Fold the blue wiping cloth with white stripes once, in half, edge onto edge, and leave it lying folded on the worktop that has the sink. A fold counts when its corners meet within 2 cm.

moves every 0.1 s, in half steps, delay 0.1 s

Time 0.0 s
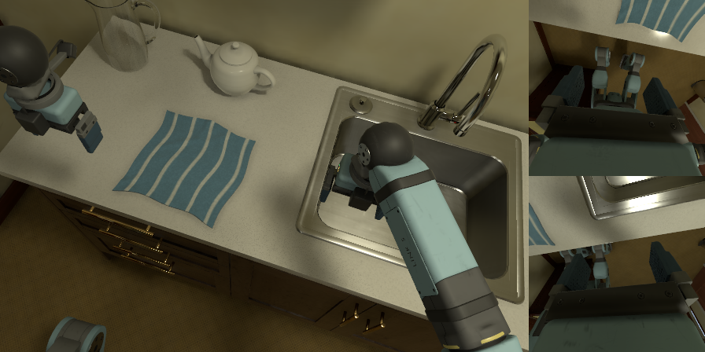C560 R551658325500600500595500468094e577627230 L423643347500600500595500468094e324612355

hold
R494502509500506500500 L506502510500506500500
R481504523500514500494 L513506525500514500494
R469508540500522500500 L522514543500522500500
R459512556500530500490 L531518558500530500496
R455514561500536500500 L535522565500536500500
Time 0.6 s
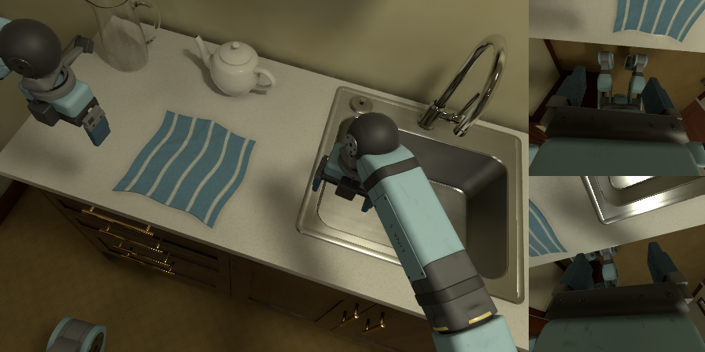C560 R544660333500600500588500453084e575627239 L427646356500600500588500453084e329615357

R452514560500538500496 L535524565500538500496
R452514560500536500500 L534524563500536500500e536516506
R454516559500536500496e473490563 L533526562502536499496e537510503
R454518559502536499500 L533530562502536499500
R455518561502536499496 L533532562502536499496
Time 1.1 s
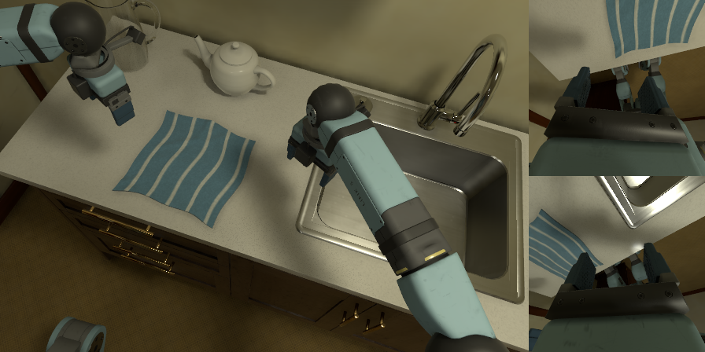C560 R531664350500600500566500425076e567625257 L437653374500600499566500425076e339621359

R455522561501536502500 L535534561502536499500
R454524559501536502495 L534538559502536499495
R455524556500534500500 L532542556500536500500
R455526556502534499496 L529544555500538500496
R456530558502536499500 L528548553502538499500e544522499
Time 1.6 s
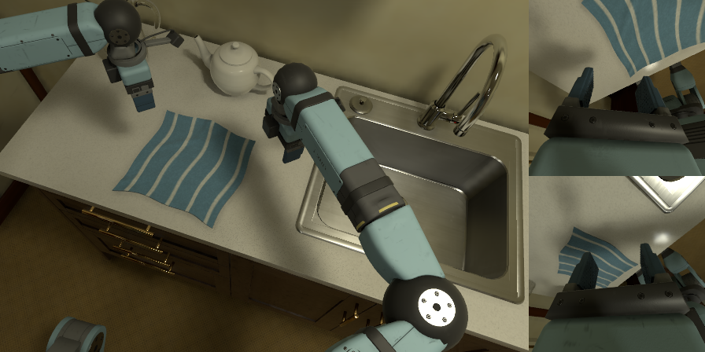C560 R518671367500600500536500407063e557627274 L446664390500600499535499407063e352628359

R457532557500536500496 L529554550502536499496e543524497
R458536554500536500500 L527556547502536499500e542526495
R460542550502536499497 L523560542502536499497
R464546548502536499500 L520564537502536499500
R465550545500536500500 L517566532502536499500
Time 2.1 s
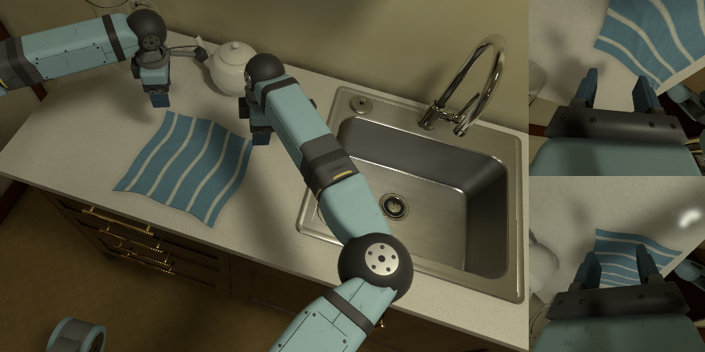C560 R508681380500600500504500400056e546630286 L452678402500600499505499400056e361634358

R467556542500536500500 L516570526502536499500
R473564536503536501500 L513574520500536500500
R481562526503532501500e471524522 L509570515500534500500e524530493
R489558516502528499500 L506560510502530499500
R492546510502520499500 L503548505502520499500
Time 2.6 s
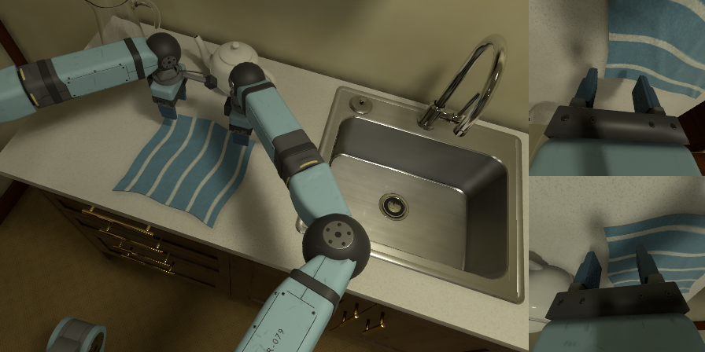C560 R500699390500600500469500405056e534639297 L456699408500600499468499405056e370646356

R496538505500510500500 L501538502500510500500
R498526501 L500524500
L500510500
hold
hold
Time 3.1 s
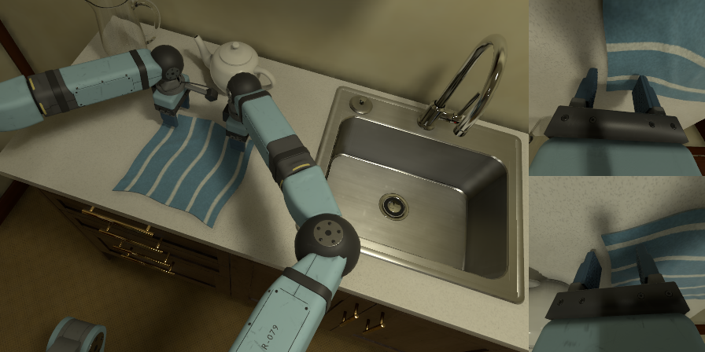C560 R499704391500600500464500407056e533642298 L456704408500600499464499407056e371649356

R500500500500500500476 L500500500502500499476
R503504501 L500502500
R502508499500502500500 L500506500
R502510499 L503510501
R502510499 L503512501
